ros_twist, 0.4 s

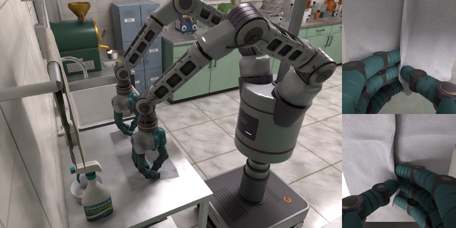R 762 -309 891, -1 -1 -100, 100 -1 -1, 0, tips 0 -16 232, 37 6 233, 0 11 235, -37 1 233. L 769 59 891, 0 1 -100, -100 1 0, 0, tips 0 17 231, 37 -5 233, 0 -11 236, -37 -1 233. Camera 1034 856 1695, -36 -78 -52, -91 42 0

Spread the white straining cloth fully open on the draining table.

right_twist: {linear: {x: -0.001, y: -0.001, z: 0.084}, angular: {x: 0.00, y: 0.00, z: 0.00}}
right_gripper: {position: 0.000}
right_thumb: {thumb_x: 0.000, thumb_y: 0.000, thumb_z: 0.000}
right_index: {index_x: 0.000, index_y: 0.000, index_z: 0.000}
right_middle: {middle_x: 0.000, middle_y: 0.000, middle_z: 0.000}
right_ring: {ring_x: 0.000, ring_y: 0.000, ring_z: 0.000}
left_twist: {linear: {x: 0.000, y: 0.000, z: 0.084}, angular: {x: 0.00, y: 0.00, z: 0.00}}
left_gripper: {position: 0.000}
left_thumb: {thumb_x: 0.000, thumb_y: 0.000, thumb_z: 0.000}
left_index: {index_x: 0.000, index_y: 0.000, index_z: 0.000}
left_middle: {middle_x: 0.000, middle_y: 0.000, middle_z: 0.000}
left_ring: {ring_x: 0.000, ring_y: 0.000, ring_z: 0.000}
